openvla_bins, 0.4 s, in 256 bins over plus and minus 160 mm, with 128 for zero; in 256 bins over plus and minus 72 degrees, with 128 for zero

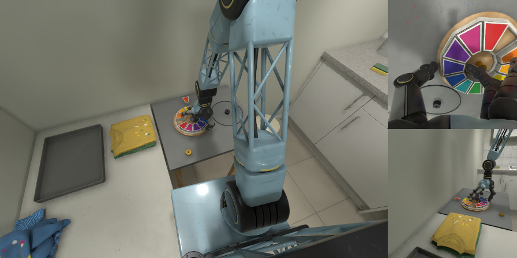R 44 -33 963, -3 53 84, -76 -56 33, 64, tips 0 -45 176, 30 125 157, 0 43 177, -30 125 157. Camera 825, 0 -56 -83

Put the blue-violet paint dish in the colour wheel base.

128 116 112 128 128 128 109 128 128 128 128 128 128 128 129 129 128 128 128
